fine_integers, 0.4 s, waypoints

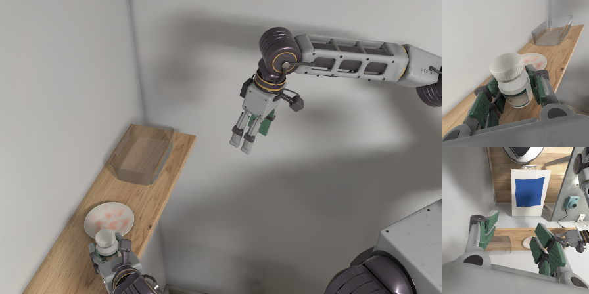R 447 266 279, 14 18 -97, -49 87 9, 73. L 469 633 63, 93 -1 -37, -1 -100 0, 50. Camera -308 763 1054, 65 -36 -67, -49 -87 0
44697,26593,27867,-7332,28641,2056,7297,46863,63322,6333,25944,-180,17647,4991

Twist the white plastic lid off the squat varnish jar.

44705,26588,27864,-7331,28639,2055,7297,46603,62968,7640,25923,-192,17655,4023
